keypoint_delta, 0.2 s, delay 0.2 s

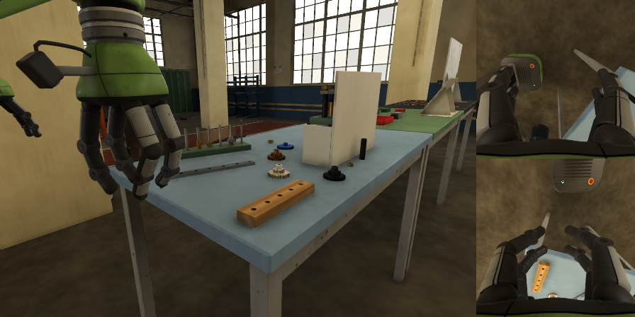R -126 105 295, 0 100 1, -90 0 43, 30, tips 18 -23 147, 18 23 147, -18 23 147, -18 -22 146. L -589 105 628, 0 100 0, 43 0 90, 126, tips 18 74 147, 18 -74 147, -18 -74 147, -18 74 147. Base. Camera 1118, -1 27 96, 100 3 0

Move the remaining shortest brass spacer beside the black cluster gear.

R501500500496501502504501498t500501500i500500500m500500500r500500501 L501500500500500500500499500 B498379591
